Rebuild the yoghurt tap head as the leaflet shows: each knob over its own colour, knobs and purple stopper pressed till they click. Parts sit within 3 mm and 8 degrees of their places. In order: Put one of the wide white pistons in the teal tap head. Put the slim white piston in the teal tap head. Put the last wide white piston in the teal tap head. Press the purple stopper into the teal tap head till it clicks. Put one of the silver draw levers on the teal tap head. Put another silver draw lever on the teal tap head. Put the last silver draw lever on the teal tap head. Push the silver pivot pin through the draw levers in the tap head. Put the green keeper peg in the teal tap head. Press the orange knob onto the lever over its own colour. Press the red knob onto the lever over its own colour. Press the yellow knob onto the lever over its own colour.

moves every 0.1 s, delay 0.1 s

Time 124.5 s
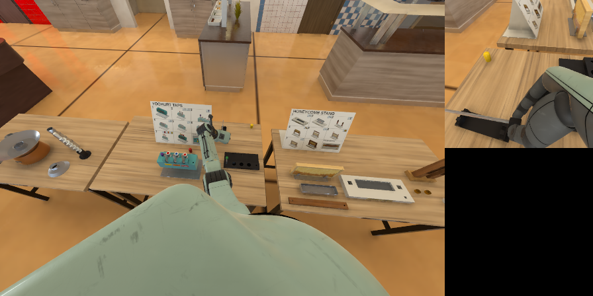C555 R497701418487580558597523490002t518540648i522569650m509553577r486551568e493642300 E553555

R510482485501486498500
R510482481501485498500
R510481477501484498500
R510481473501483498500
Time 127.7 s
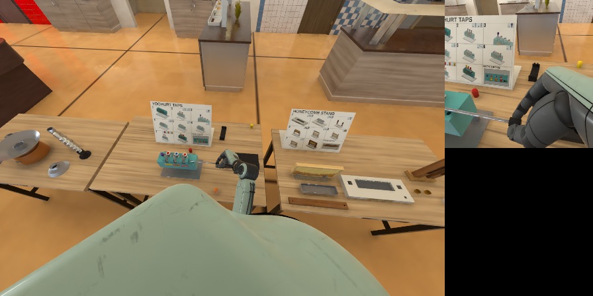C555 R491684353440580507517503599002t520540648i522569650m509554576r486551567e506663238 E553555

R497500501500499500500
R495500501
R495500500
R497500500
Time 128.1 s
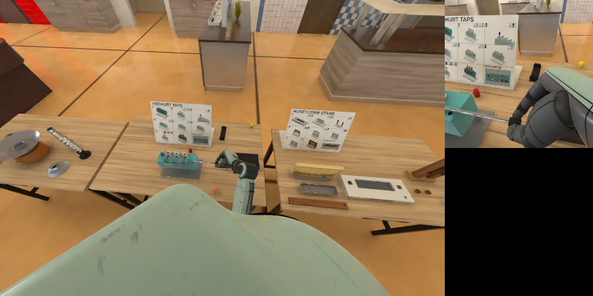C555 R489684354440580507516503599002t519540648i522569650m509554576r486551567e506663238 E553555

R497500500
hold
hold
R502500499
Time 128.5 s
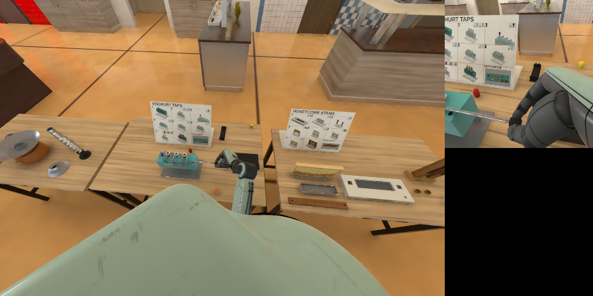C555 R489684354440580507516503599002t519540648i522569650m509554576r486551567e506663238 E553555

R505500499
R504500499
R502500500
hold
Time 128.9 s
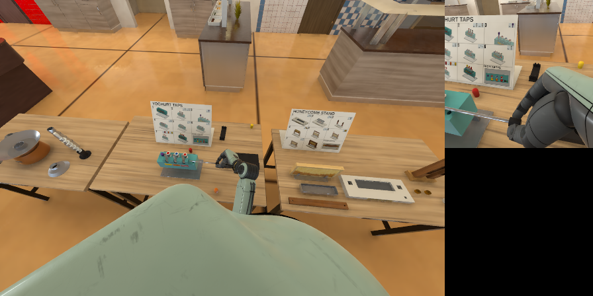C555 R491684353440580507516503599002t520540648i522569650m509554576r486551567e507663238 E553555

hold
R500500500500499500500
hold
hold
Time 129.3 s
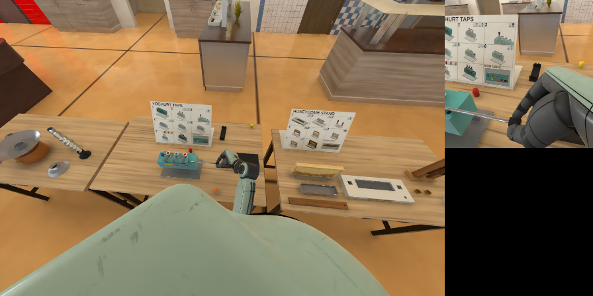C555 R491684353440580506515503599002t520540648i522569650m509554576r486551567e507663238 E553555

R498500500500499500500
R496500500
R495499500
R495499500
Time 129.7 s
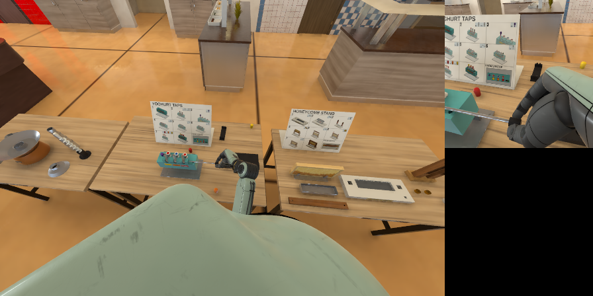C555 R489684353440580506514503599002t520540648i522569650m509554576r486551567e507663239 E553555

R497500500
hold
hold
R495500501
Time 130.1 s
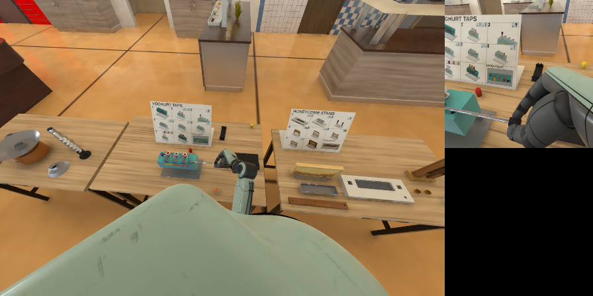C555 R489684353440580506514503599002t520540648i522569650m509554576r486551567e507663238 E553555

R488500501
R482500501
R478499502
R476499502
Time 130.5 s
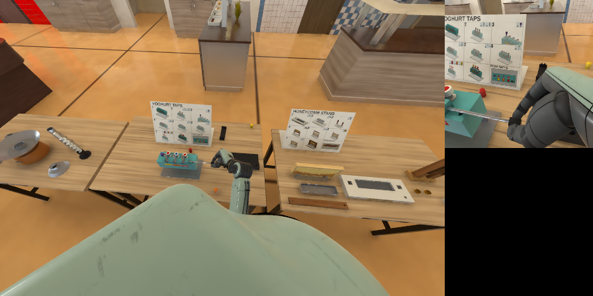C555 R481684354440580505514504599002t520540648i522569650m509554576r486551567e507663238 E553555

R476499503i503483494
R477500502
R477500502
R476500502
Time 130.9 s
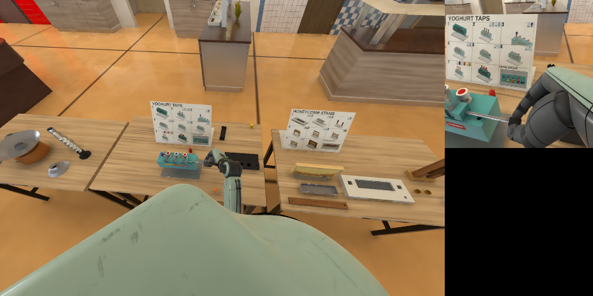C555 R471684355441580506514504599002t520540648i522569650m509554576r486551567e507663239 E553555

R477500502
R480499502
R484499502
R491500501
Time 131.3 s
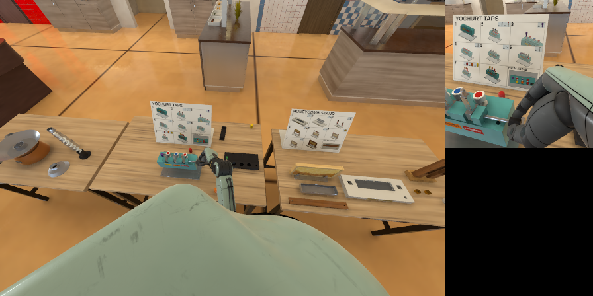C555 R462684356440580506514504599002t520540648i522569650m509554576r486551567e506663240 E553555

hold
hold
hold
R500499500t502510497i501491497
Rt500499500i500499500
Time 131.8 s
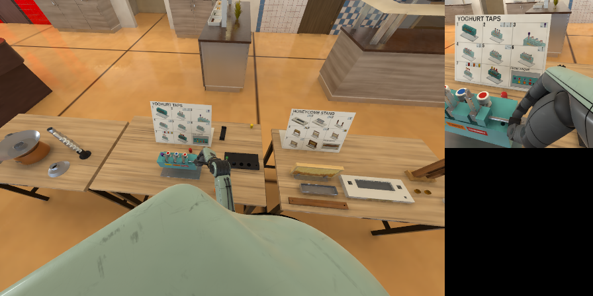C555 R461684356440580506514503599002t520540648i522569650m509554576r486551567e506663240 E553555

R500499500i500501500
hold
R502498499t501500500i500501500
R503498498t500499500i500501500
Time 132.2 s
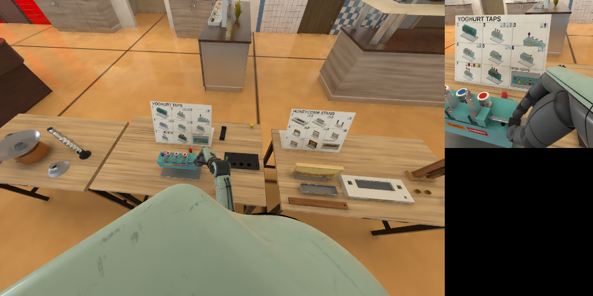C555 R461684356440580506514503599005t520538648i522571650m509554576r486551567e506663240 E553555

R502499498t501497500i500503500
R501499499t500497500
Rt500498500i499504500m500498503r500499503
Rt499500500m500498505r500497507
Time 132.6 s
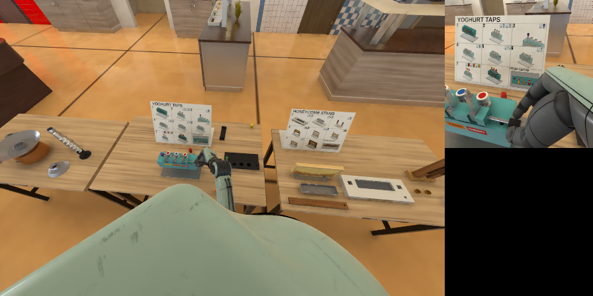C555 R462683356440580506514503599009t520535648i522574650m509554576r486551567e506663240 E553555

Rt500502500i500497500m499499513r500497512
Rt500505500i501494500
Rt500505500
Rt500504500i501494500
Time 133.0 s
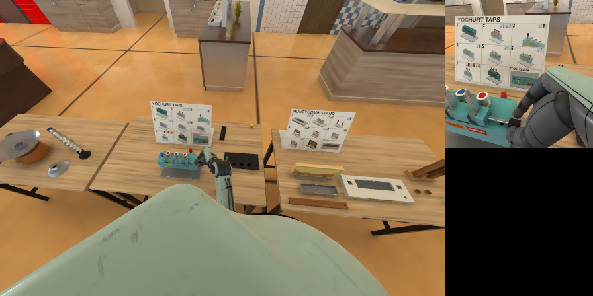C555 R462683356440580506514503599005t520538648i522571651m508552588r487548579e506663240 E553555

Rt499500500i500498499
Rt500504499i500494498m500500499r500500499
Rt501510497i501490496m500500496r500500496
Rt501513496i502488496
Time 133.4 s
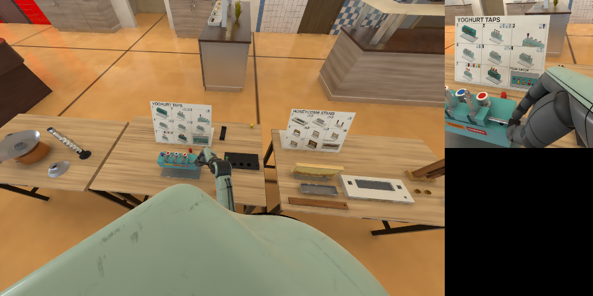C555 R462683356440580506514503599003t520539649i522569650m508553589r486548579e506663240 E553555

Rm500500496r500500496
Ri502488496m500500496r500500497
R498500500r500500497
R490500501m500500496r500501497
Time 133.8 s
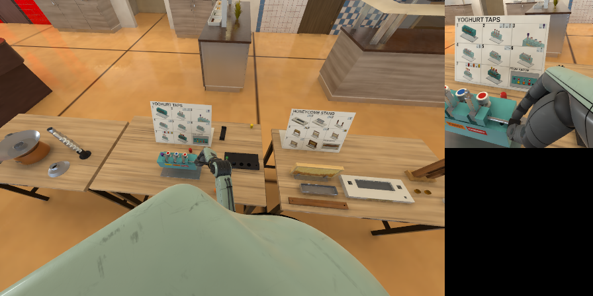C555 R462683356440580506514503599001t520540648i522568650m508553583r487548574e506663240 E553555

R482500501m500500496r500501497
R480500502
R481500502m500500497r500501497
R485500501m500501497r500501497
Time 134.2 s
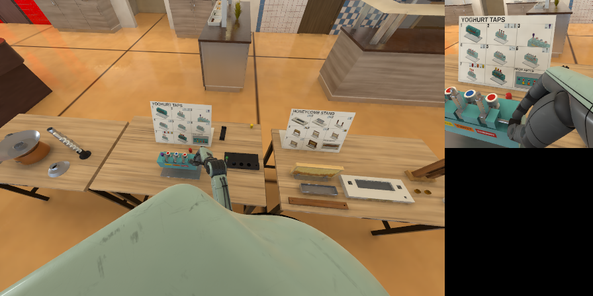C555 R454683356440580506514503599001t520540648i522569650m508553579r486549571e506663242 E553555

R491500500
R496500500m500501498r500502498
hold
hold
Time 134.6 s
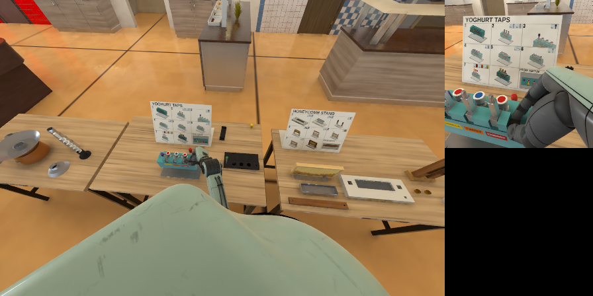C555 R451683357440580506514503599002t520541648i522569650m508554576r486552567e505663243 E553555

hold
Rt501506498i501494498
R500499500t501500500i500499500
Rt500499500i500501500
R500498500
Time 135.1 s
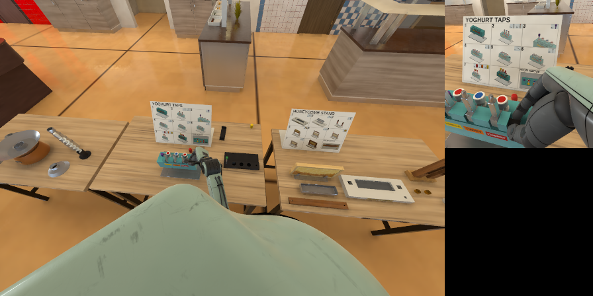C555 R451683357440580506514503599003t520540648i522570650m508554576r486552567e505663243 E553555

R501491500t500499500i500501500
R504484501500499498500t500499500
R515484506499497494500t500495500i499507500m500500502r500499503
R526487511499496491500t500491500i499510499m500498508r500499506
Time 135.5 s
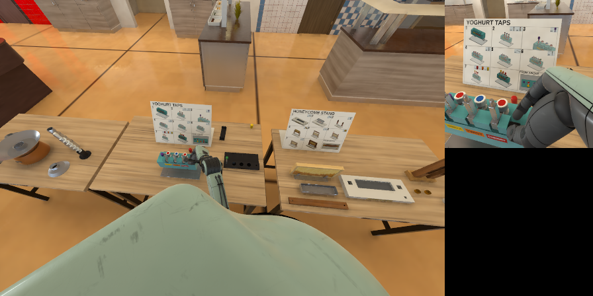C555 R453678357442581505513503599005t520538648i522571650m508554576r486552567e505663247 E553555

R535493514499495488500t500490500i499511499m500499505r500499506
R540499515499494486500t500494500i499508500m500499508r500499507
R542503515500494485500m500501505r500499506
R543507514500494484500r500498505
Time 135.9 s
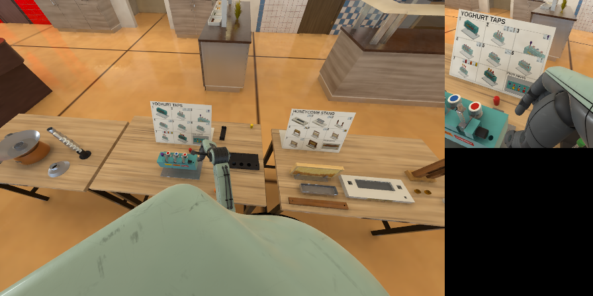C555 R470677363458591500505502600020t520529648i520583650m508553584r487550575e505662256 E553555

R543510513501494484500m500500503
R541513512501494485500m500500502r500499502
R539515510501494485500m500500502
R536517509502495485500m500500502
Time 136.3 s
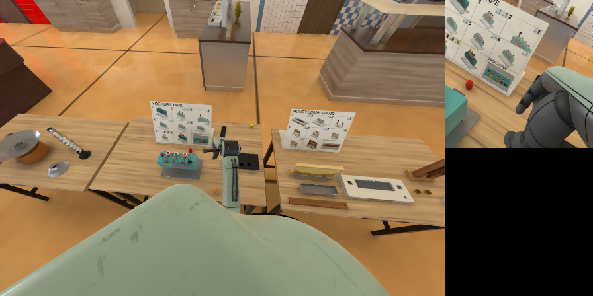C555 R489682369480598498496501600021t520529648i520584650m508553588r487548579e507661261 E553555

R530517507502496487500
R523515504502496490500
R515514502502497493500
R508513501501499496500
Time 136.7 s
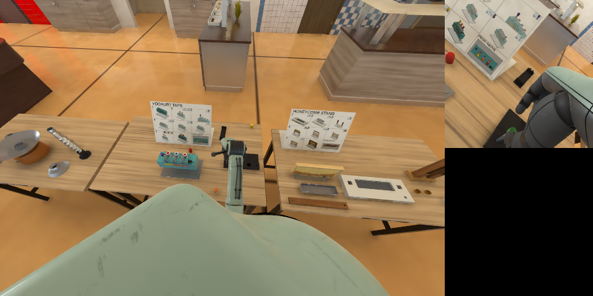C555 R503689372497600500489500599021t520529648i520584650m508553589r487548580e508661261 E553555

R503507500
hold
R500500500
hold
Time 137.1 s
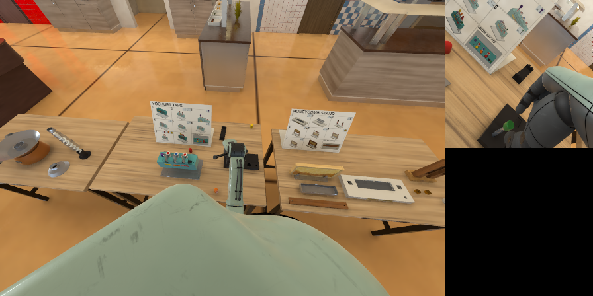C555 R504692372500600500489500599021t520529648i520584650m508553589r487548580e508661260 E553555

R500501500i500499500
R499508500t500504500i500495500
R499515500
R499514499i500495500
R500509500t500503500i501495500
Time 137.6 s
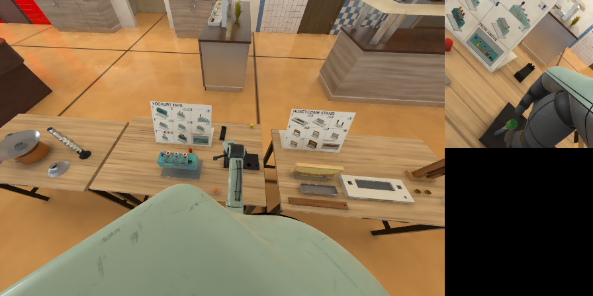C555 R504696372500600500489500599015t520532648i520580650m508553589r487548580e508661259 E553555

R500505500t500503500i501495500
R500501500i501495500
Rt500503500i500495500
Rt500503500i500495500
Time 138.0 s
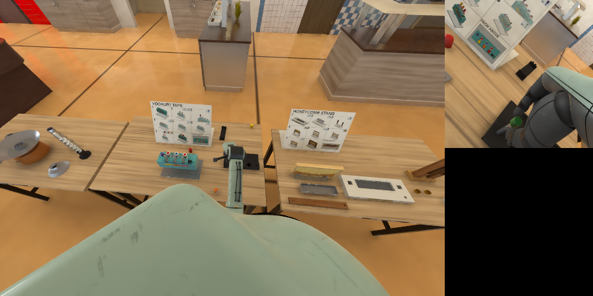C555 R504698372500600500489500599010t520535648i522574650m508553589r487548580e508661258 E553555

Rt499503500i500495500
Rt499503500i500495500
Rt500499500i500498500
R500498500t501505499i501495498m500500499r500500499
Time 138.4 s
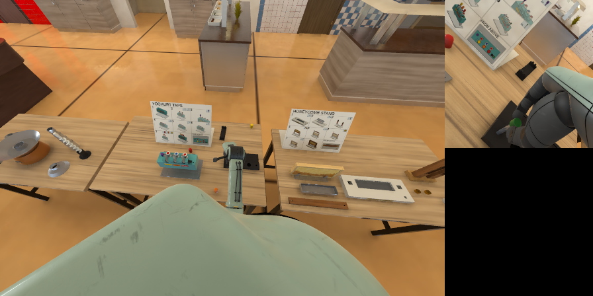C555 R504698372500600500489500599005t519537649i521569651m508553590r487548580e508661258 E553555

R500488500t502511497i502490496m500499496r500500496
R499477500t502516496i503486495
R493471498500499499500i502487495m500500496r500500496
R485469496500497500500i502486495m500500496r500500497
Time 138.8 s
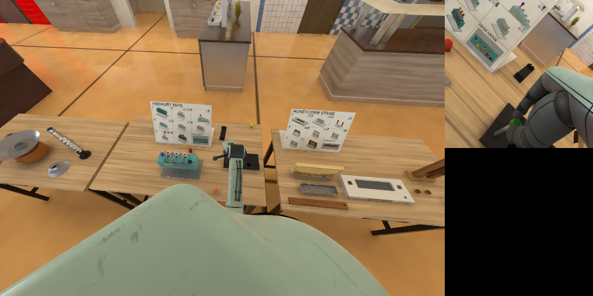C555 R503691371500600501489499599002t520538648i523568650m508552586r487548576e507661260 E553555

R474468494499496500500m500500496r500500497
R465467491499495500500m500500496r500500497
R460467489500495500500t502514496m500500496r500501497
R459468488499494500500
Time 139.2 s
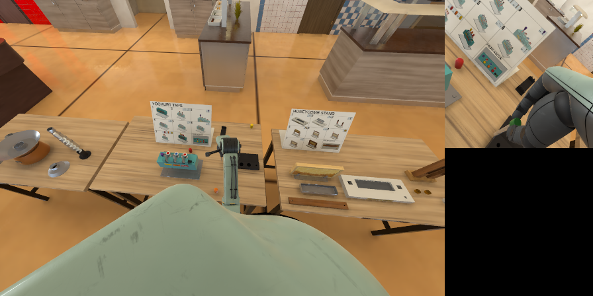C555 R491677368500600501483499598003t520539648i522568650m508553581r487549572e505660263 E553555

R458469487499494501500m500500497r500501497
R457470487499494501500
R456472487499493500500m500501497r500501497
R457475487499493500500
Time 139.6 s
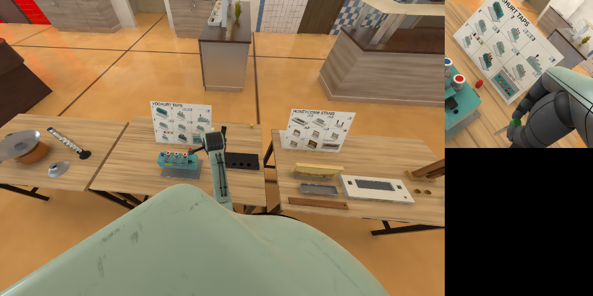C555 R472663362500600501474499597003t520539648i522568650m508553578r487550569e499658269 E553555

R461481488499493501500
R467489489499494501500r500501499
R477499493499496501500
R488507496500497500500
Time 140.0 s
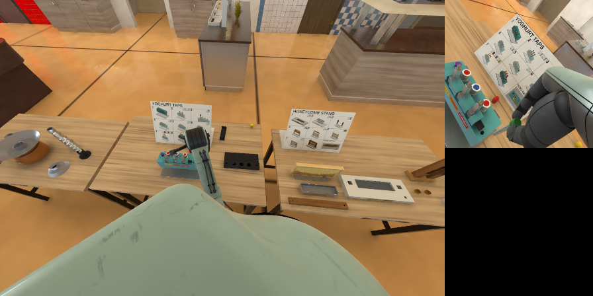C555 R456656357500600500465500594003t520539648i522568650m508554576r487551567e494657271 E553555

R495506498
hold
hold
hold
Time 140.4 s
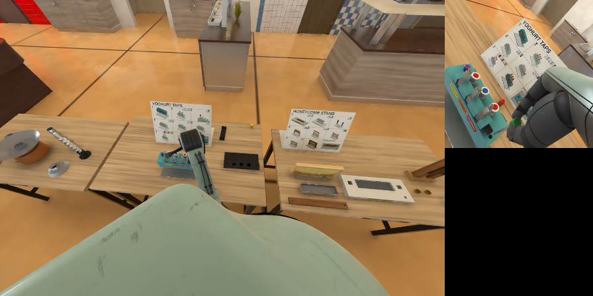C555 R454658357501600500463500593003t520539648i522568650m508554576r486551567e494657270 E553555

R500505501499500501500
R500510501498500500500
R500512501
R499510501499500500500
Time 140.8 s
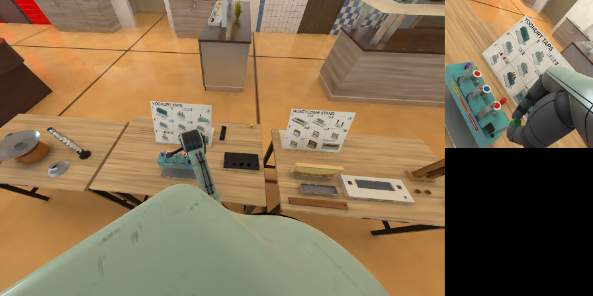C555 R454662357501600498463502593003t520539648i522568650m508554576r486551567e494658269 E553555

R499509501
R500508500
hold
R500501500
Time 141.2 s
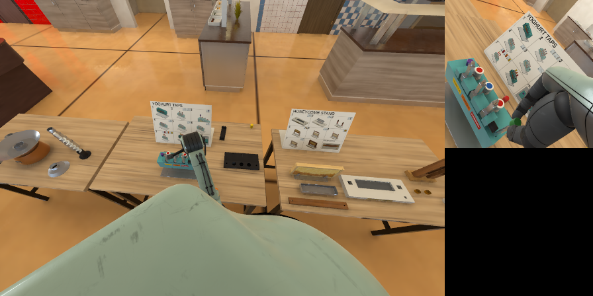C555 R453665357500600498463502593003t520539648i522568650m508554576r486551567e495658268 E553555

R500500500
hold
R500502500t503515496
R500509500
R500517499
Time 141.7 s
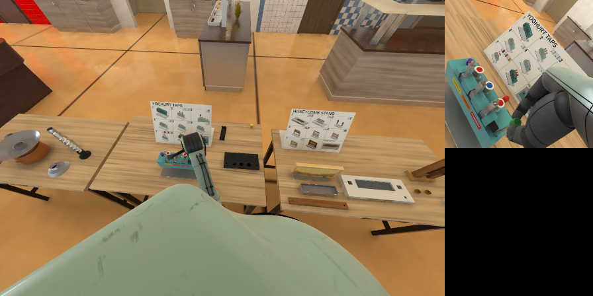C555 R453667357500600498463502593003t520539648i522568650m508554576r486551567e495659267 E553555

R500522499
R500523500
R500520500
R500515500
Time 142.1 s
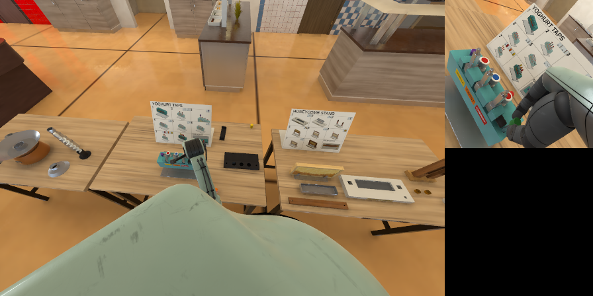C555 R453677357501600498463503593003t520539648i522568650m508554576r486551567e497660262 E553555

R500508500
hold
hold
R500500500t502511497i501490497
R500501500t501504499i501496499
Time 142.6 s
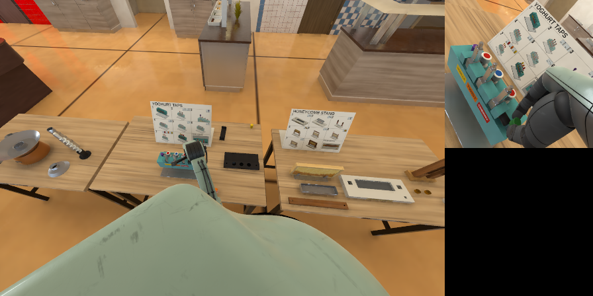C555 R453679357500600498463502593003t520539648i522568650m508554576r486551567e497660261 E553555

Rt500499500i501500500
R501498500i500500499
R502490499t500499500i500501500
R504481498500498500500t500499500
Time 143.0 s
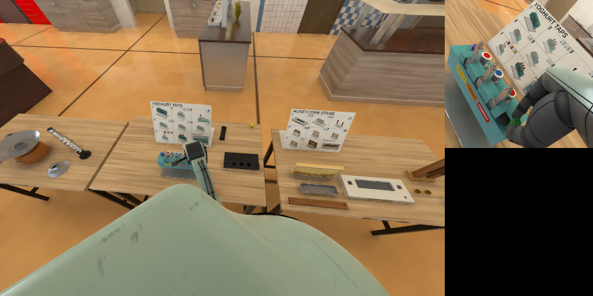C555 R454678357500600498463502593006t520537649i522570650m508554576r486551567e497660262 E553555

R512477492500494500500t500497500i499503500
R522479484500490500500t500494500i499509499m500499503r500499504
R530491476500486500500t500491500i498512500m500500505r500498506
R534505470499483500500t500489500i498513500m500497507r500499506
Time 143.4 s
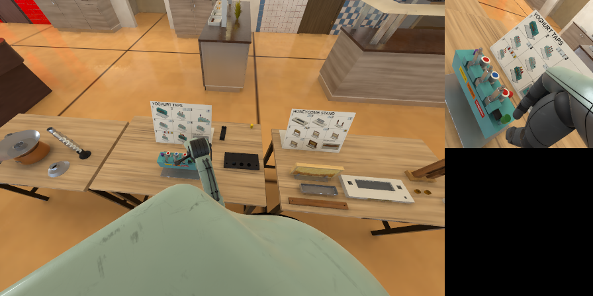C555 R461669352500600499453501588012t520533649i521576650m508553577r487551569e501661259 E553555

R533518468499482500500i499509500m500499508r500499507
R532528468500482500500m500501505r500499506
R529536470500482500500t500499500m500502504r500499505
R525540473499482500500t500501500m500500503
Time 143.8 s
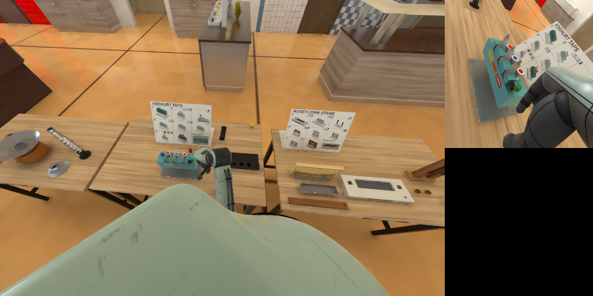C555 R475678338500600500430501572027t520524649i520587650m508552586r487549578e506663244 E553555

R522543475499482500500m500500503
R519543478500483500500r500500501
R515539483500485500500
R511534488500487500500m500500501
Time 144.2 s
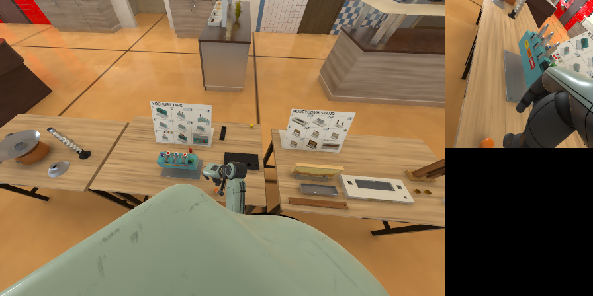C555 R484697328500600500414500551026t520525649i520587650m508553589r487549579e506663234 E553555

R507527493500491500500
R504519497499495499500
R501509499
R500502500
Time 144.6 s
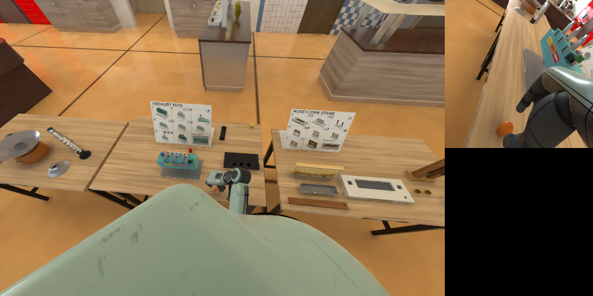C555 R487708325500600499408500540026t520525649i520587650m508552589r487549580e506663234 E553555

hold
hold
R500509500501500500500t500503500i500497500
R500518500t500505500i500496500
